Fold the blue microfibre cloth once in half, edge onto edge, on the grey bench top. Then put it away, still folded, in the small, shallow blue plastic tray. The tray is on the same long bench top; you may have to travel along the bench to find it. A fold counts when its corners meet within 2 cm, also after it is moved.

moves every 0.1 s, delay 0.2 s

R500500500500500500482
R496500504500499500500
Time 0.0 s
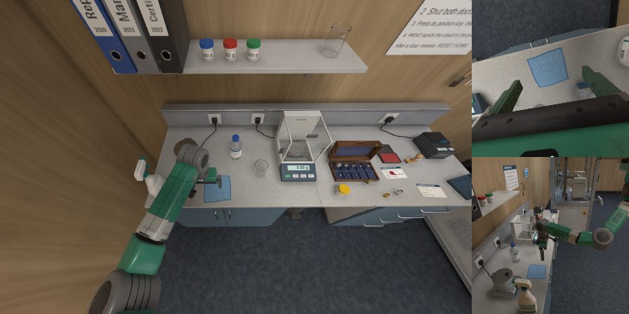C557 R469657315500600500400500499110e445603232

R491499511500498499467
R487498518500497498500
R484499521500497498476
R483499522501497499500
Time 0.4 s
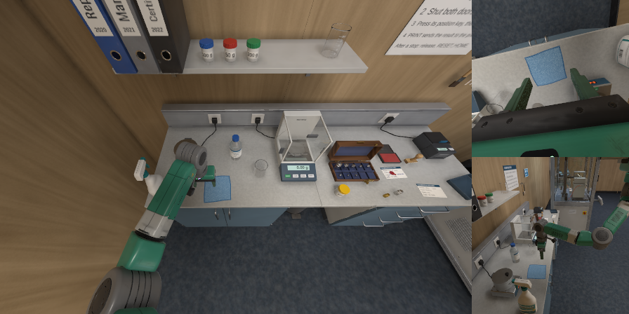C557 R466656318501600500400501497069e445602234

R483498522501497499480
R484499521501497498500
R485499519500497498500
R490499513500498499500
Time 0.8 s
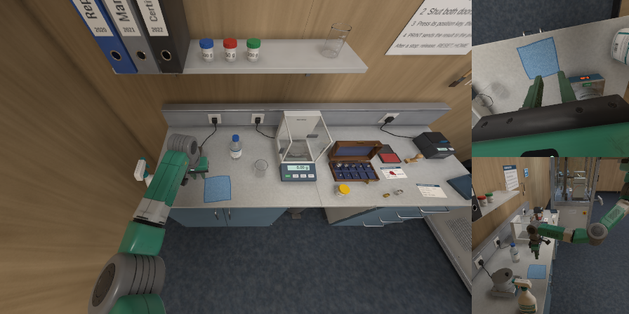C557 R460656327504600500400504493028e448597240

R496499507
hold
hold
hold
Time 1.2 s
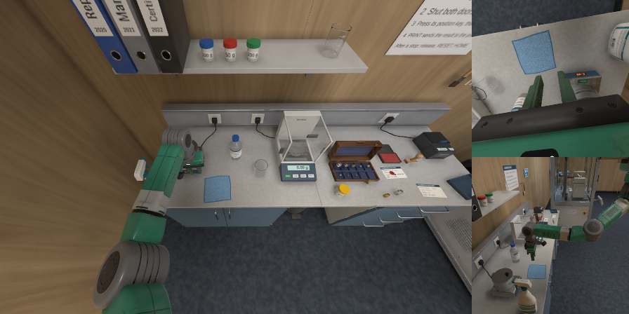C557 R456656332505600500401505490028e450593245

hold
R500503500e498502499
R500509500e498508499
R500516500e499515499
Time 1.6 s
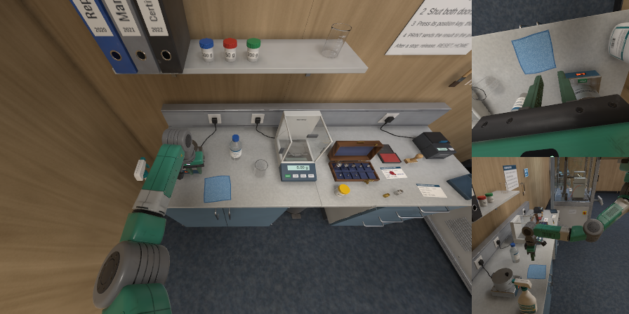C557 R456656332505600500401505490028e450593245

R500521500e500521500
R500526500e501524500
R500528500e501525500
R500527500e501525500
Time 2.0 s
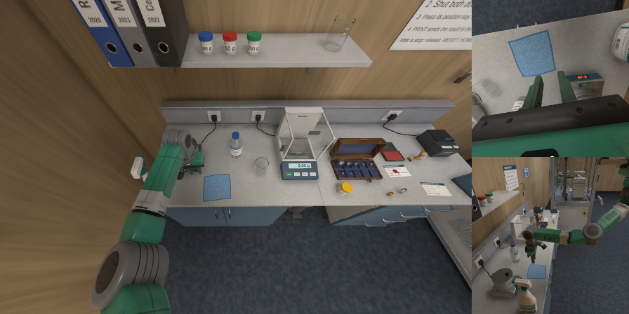C557 R456656332505600500401505490028e450592245

R500524500e500524499
R500524500e500524499
R500523500e500523499
R500522500e500523499
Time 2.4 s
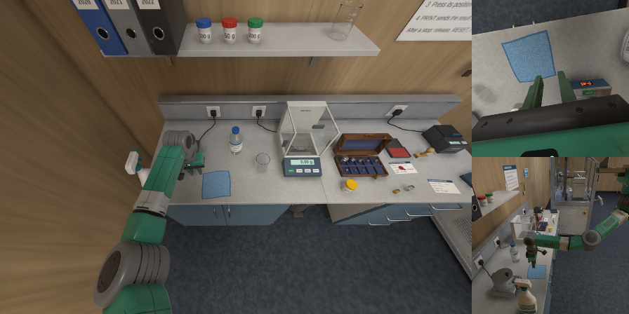C557 R456657332505600500401505490028e450592245

R500522500e500523500
R500521500e499522500
R500522500e499523500
R500524500e500524499
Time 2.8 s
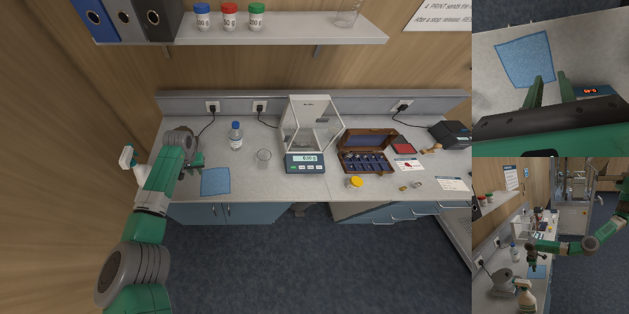C557 R456657332505600500401505490028e450592245

R500524500e500524499
R500524500e500524500
R500521500e499523500
R500517500e498521499
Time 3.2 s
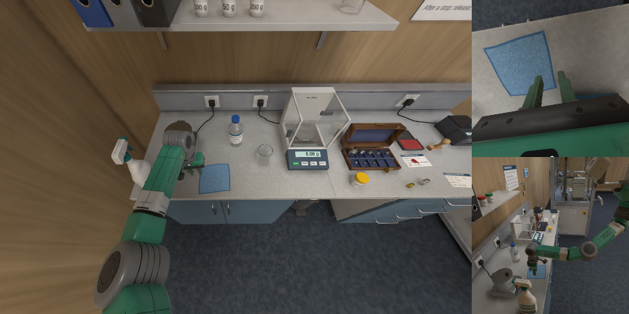C557 R456657332505600500401505490028e450592245

R500510500e498514499
R500504500
hold
hold
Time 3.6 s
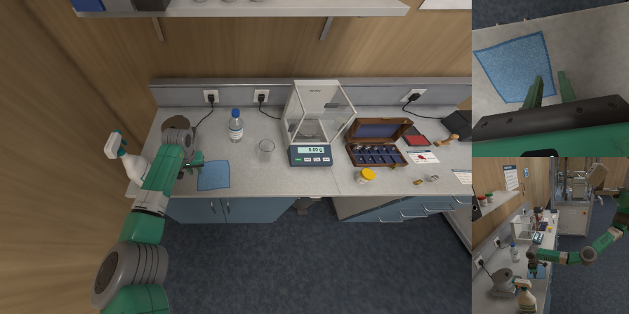C557 R456655332505600500401505490028e450593245

hold
hold
R499512500500498500500
R499522500500497500500
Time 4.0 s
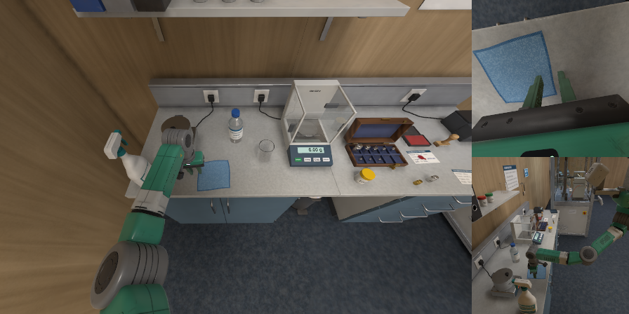C557 R456655332505600500401505490028e450593245

R499524500500497500500
R499518500
R499511500
R501507500501500500492
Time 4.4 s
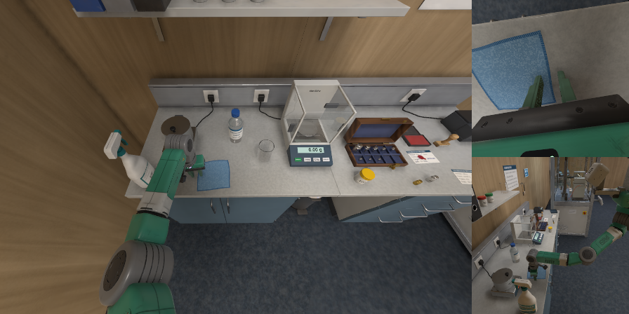C557 R456663332505600500401505487028e452595245

R503504501
R507504501500500500492
R509504501
R506504499500500500494
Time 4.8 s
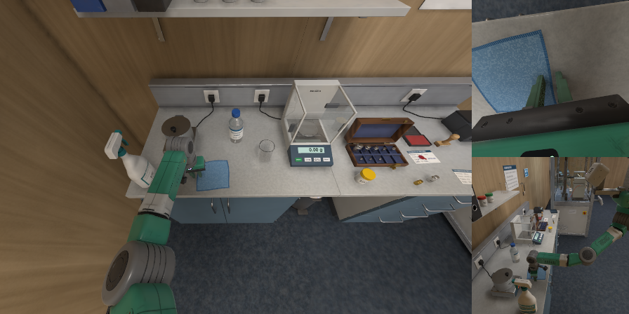C557 R456665332504600501401505487012e453596245

R505504499
R505505499
R505505499
R504504498
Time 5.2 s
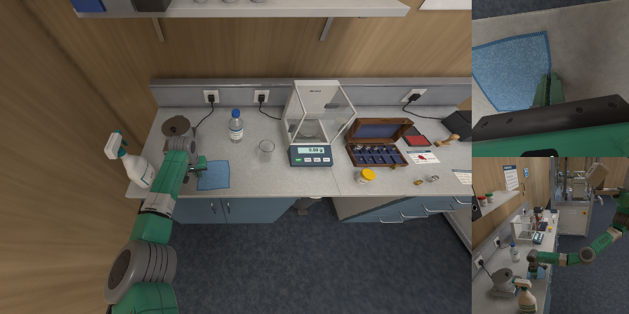C557 R457664332504600501401504487005e453596245

hold
hold
hold
R504494499499501508500
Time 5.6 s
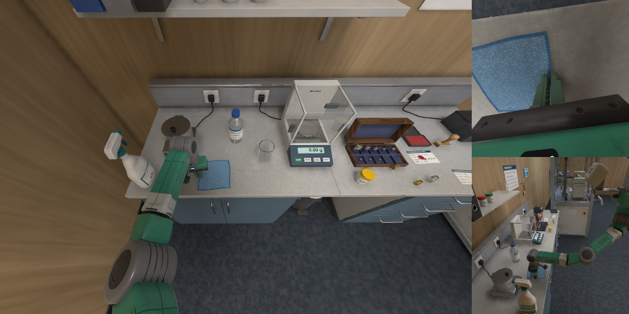C557 R458664332504600501401504487005e453596245

R506484499497500516500
R513478501497500520495
R517477503497500521500
R525483503498500517500e516487518
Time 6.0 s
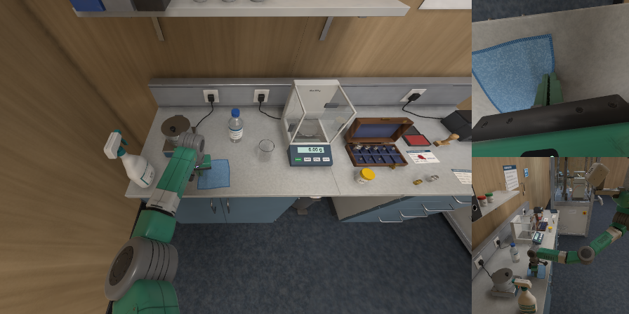C557 R460660332490600499401490487002e454595247

R528488504498500512500
R517495502499500506500
R506499500
hold
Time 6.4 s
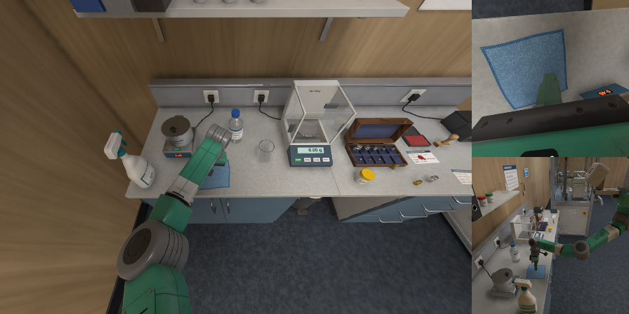C557 R470654334469595497406469488000e460591253

hold
hold
R491501499501500494510
R482502498501500487520
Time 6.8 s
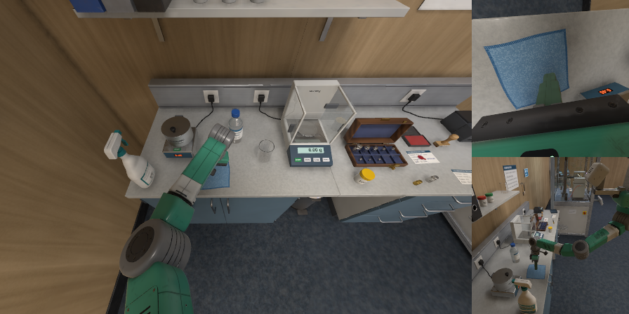C557 R470654334468595496406468488000e461591254

R476502496502500484500
R477503497502501483509
R478503497502501483500
R478502498502500484500
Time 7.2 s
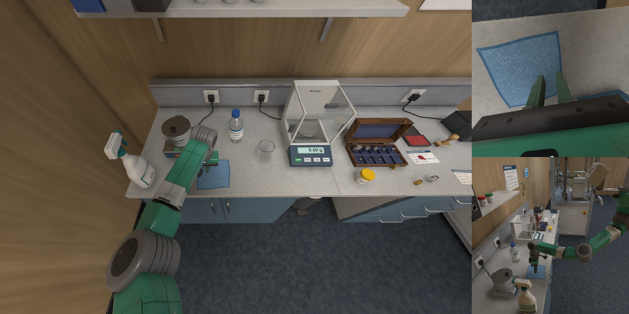C557 R463655333485599499402485487028e455592250

R486501498501500490500
hold
hold
hold
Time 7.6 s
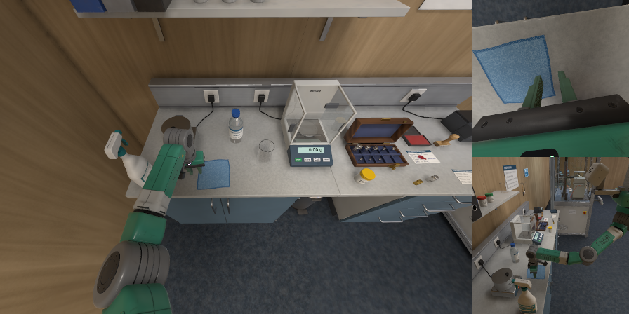C557 R456655332503600500401503488029e450593245

hold
R501512504500501500500
R502523507
R502524505500501500500
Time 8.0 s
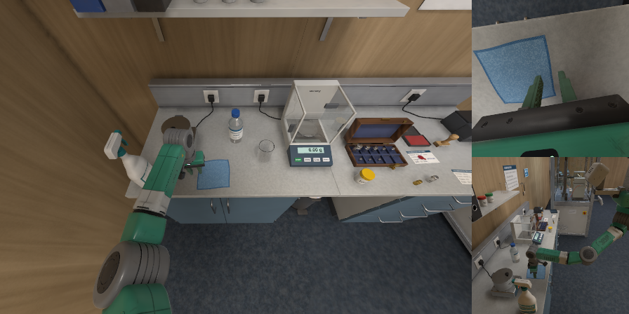C557 R456656332503600500401503488029e450593245

R500517502
R499511500
R500506501500500500495
R502503500
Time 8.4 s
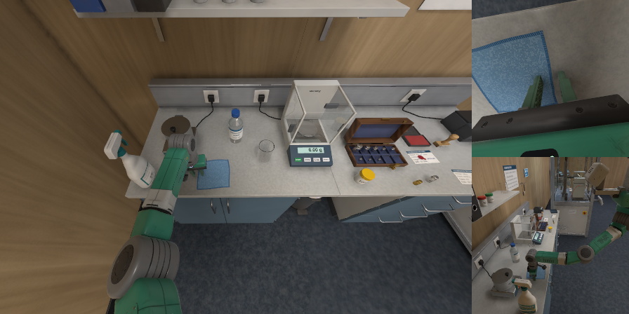C557 R456665334503600500401503489029e455595248

R503503500500500501495
R504503500
R504503499500500500494
R504503499
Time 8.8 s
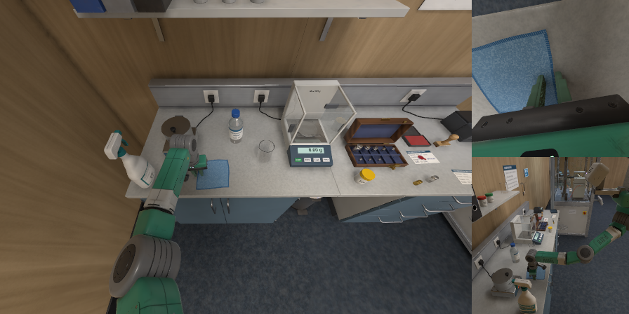C557 R457665334503600500401503490019e455595248

R503503499500500500496
hold
R503503499500500500497
hold
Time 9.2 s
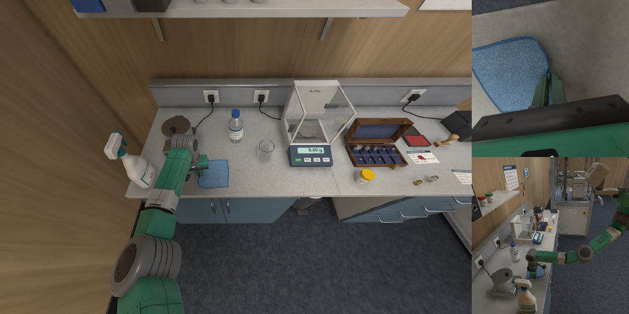C557 R458665334503600500401503490008e456595248

R503504498
R503504498
R504504498
hold
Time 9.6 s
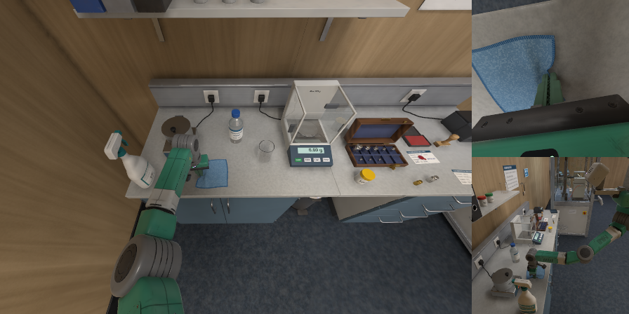C557 R459665334503600501401503490002e456595248

hold
hold
R504493498499500507500e498494503
R506483499498500515500
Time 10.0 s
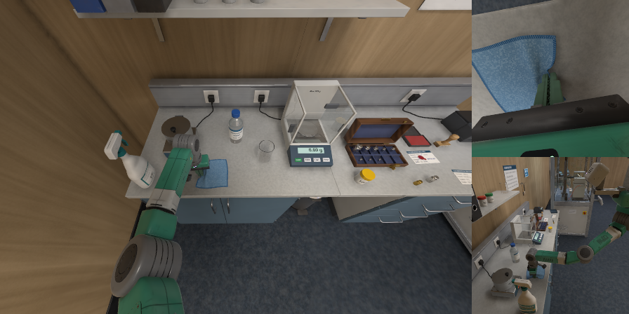C557 R459665334503600501401503490002e456596248

R512476502498500520500
R518477502498500520500
R526483502498500516500
R528489503498500512500
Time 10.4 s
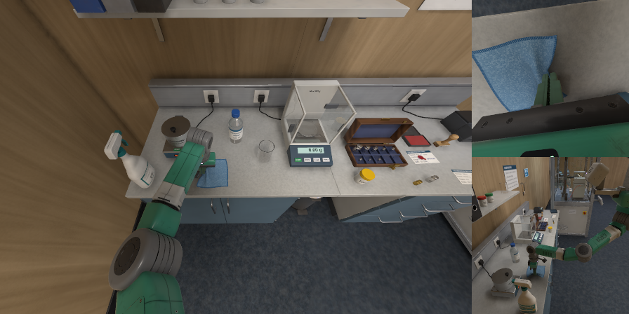C557 R463658334481598498402481490002e456593250

R518495502
R508498501
hold
hold
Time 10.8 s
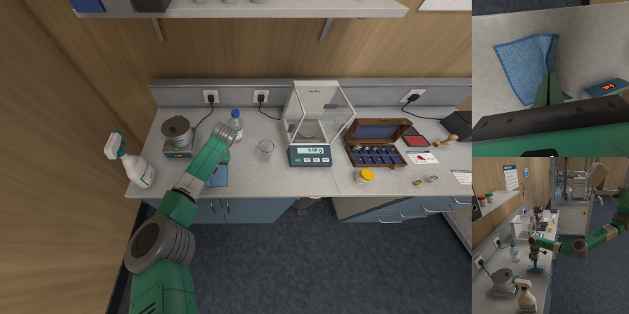C557 R472654335468595496406468490002e463590255

hold
hold
R501500500500499501500
R508501502500499506500
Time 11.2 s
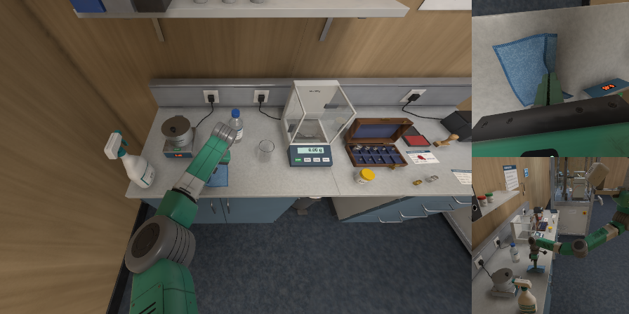C557 R472654335468595496406468491002e463590256

R516503505499498510500
R523506506499498510500
R522508505499499508500
R519511503499500505500
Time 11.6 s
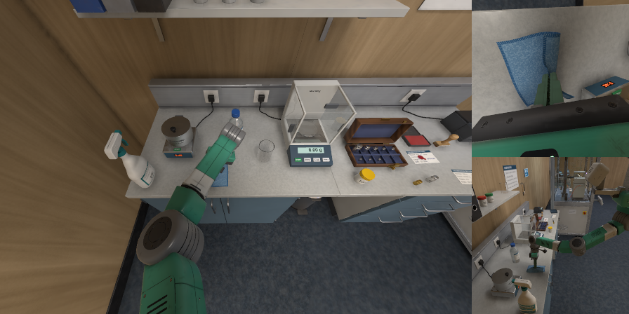C557 R476655337460591495409459489002e468590258

R516514502500500503500
R512516502
R509515501
R506509501
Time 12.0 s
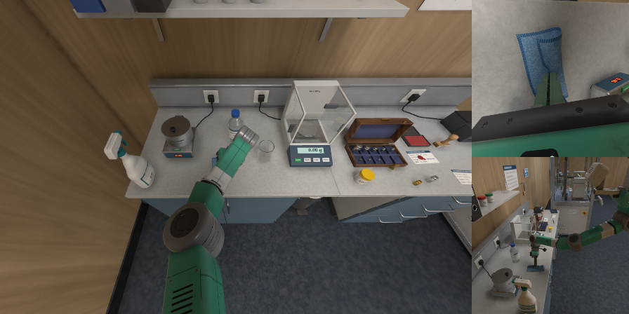C557 R483660338454588494412453489002e479590262

R503503500500500500500
hold
hold
hold
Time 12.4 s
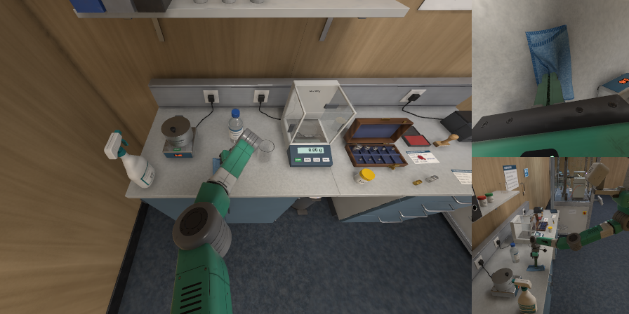C557 R485663338453588494412453489002e483591263

R501500500500500500514
R503499501500500499516
R509494501501500494500
R512491500501500488504e482498497
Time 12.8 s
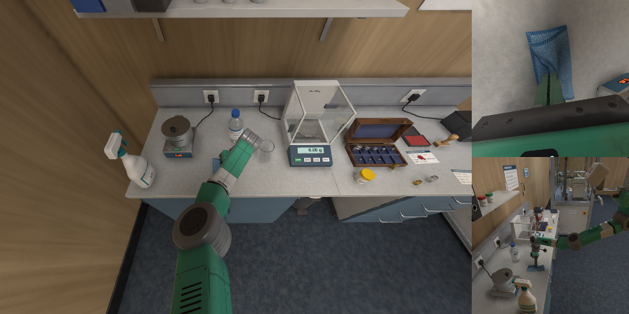C557 R486663338454588494412453489012e483591263

R505486496502500485500e468500491
R496483492502500483509
R491486491502500482500
R489491496502500482515
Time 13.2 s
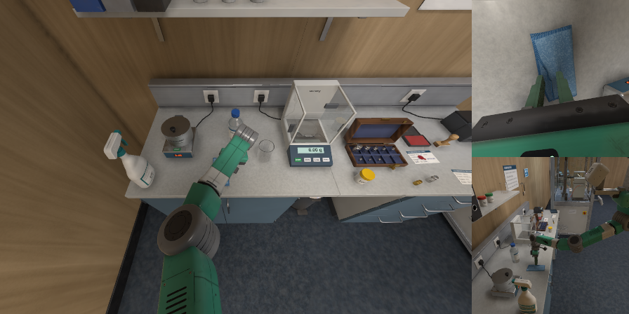C557 R489658337469595496406468488030e477590261

R491495502502500482500
R492497505502500484500
R495499504502500490500
R498500502
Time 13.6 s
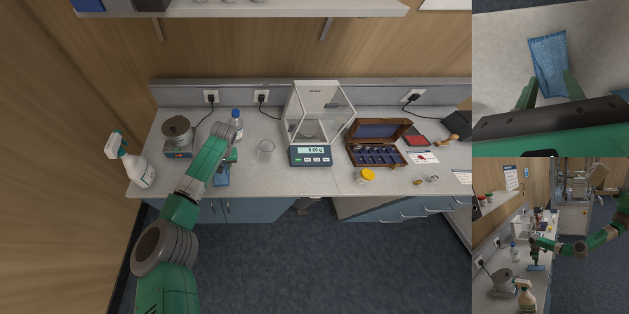C557 R485654336494600499401494487046e464593255

R501500500500500499500
hold
hold
R497514501500502500490
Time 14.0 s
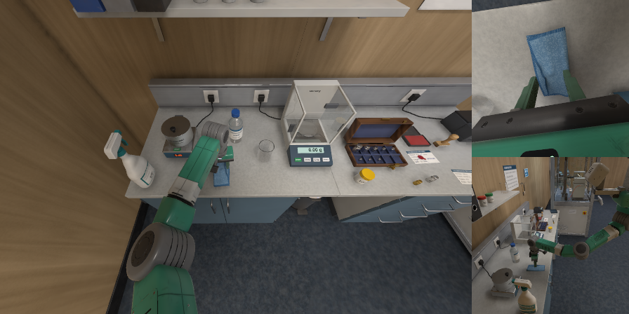C557 R484654337500600500401500487046e462594253

R494527502500504500500
R495528501
R498519500
R500511500
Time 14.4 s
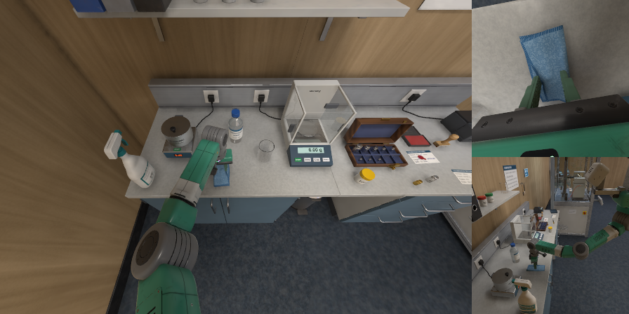C557 R483661338500600500400500491036e464595253

R500508500500501500494
hold
R501505499500500500494
hold
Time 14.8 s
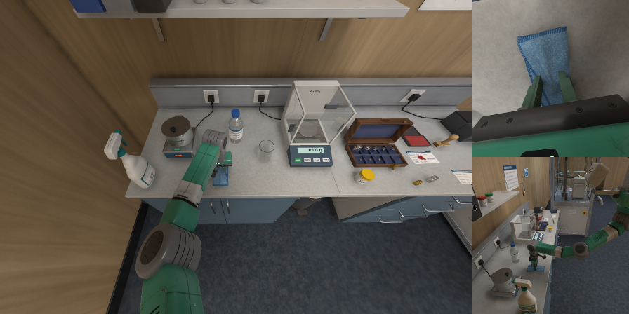C557 R482665338500600500400500492030e465596253

R500505498500500501495
hold
R500505498499500500494
hold
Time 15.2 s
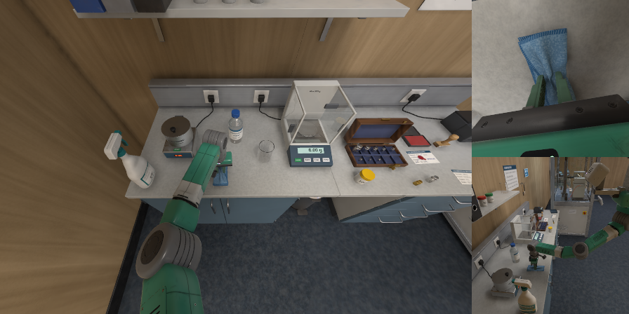C557 R482664338500600500400500492020e466596253

R499505498500499500495
R500505498
R500505498500500501497
hold
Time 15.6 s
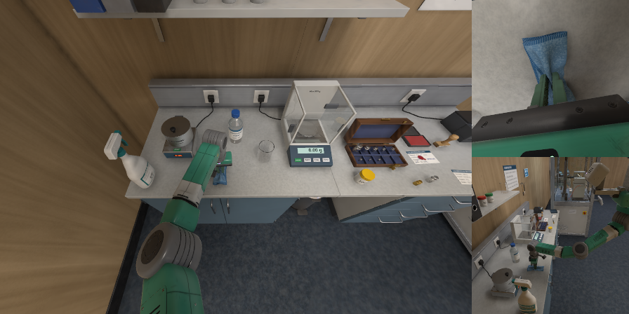C557 R482664338500600500400501491009e466596253

hold
hold
hold
hold
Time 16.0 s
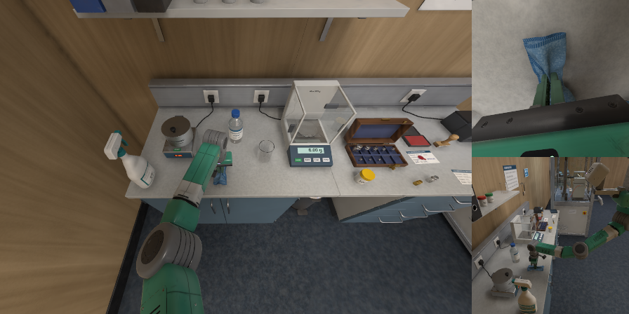C557 R483664338500600500400500491004e466596253

hold
hold
R501495497e495496500
R501484497
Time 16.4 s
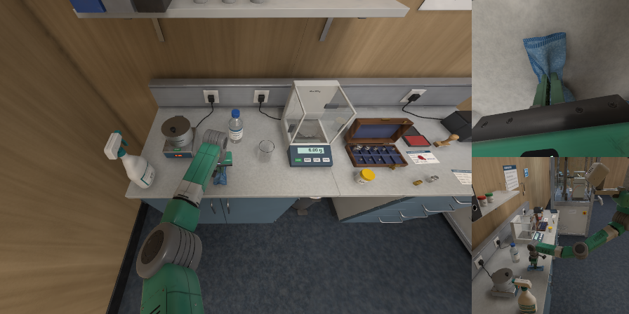C557 R483664338500600500400500492004e466596253

R500474499500500500495
R499469500
R499466496
R500465491
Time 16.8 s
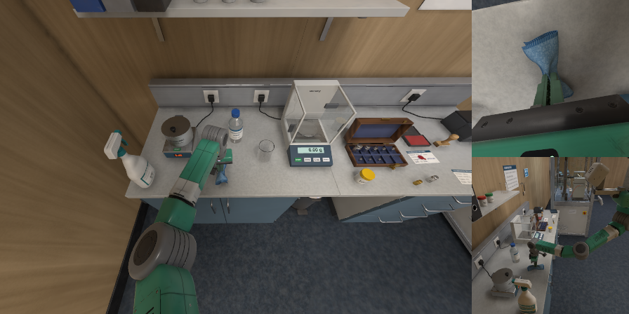C557 R483657337500600500400500491003e463594253

R500465485
R500466481
R500470480e483496491
R500475482
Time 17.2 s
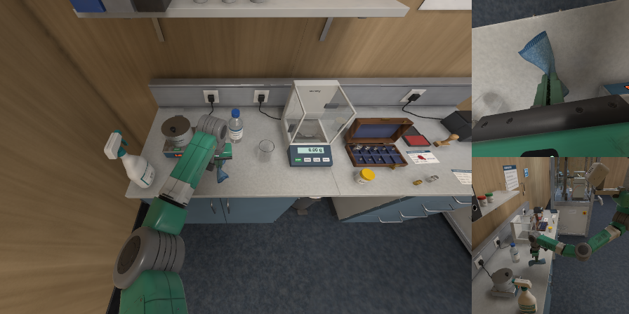C557 R483643333500600501400500491003e458592251

R500485489
hold
hold
R500500500
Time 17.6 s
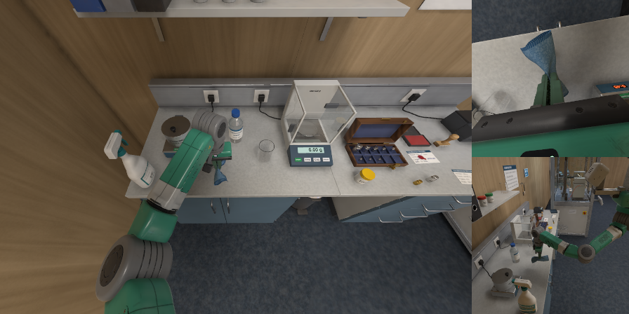C557 R483634327500600500400500491003e452591248

hold
hold
hold
hold
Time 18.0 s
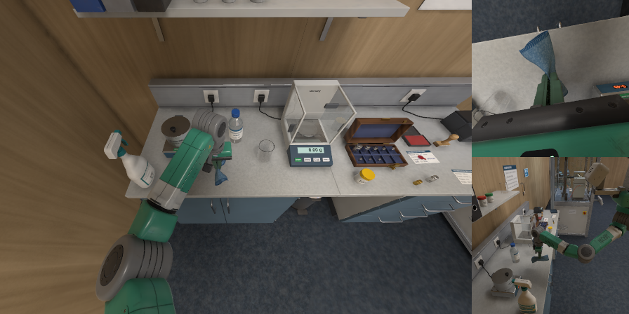C557 R483634327500600500400500491003e452591248

B500497500
B500493500
B500489500
B500485500
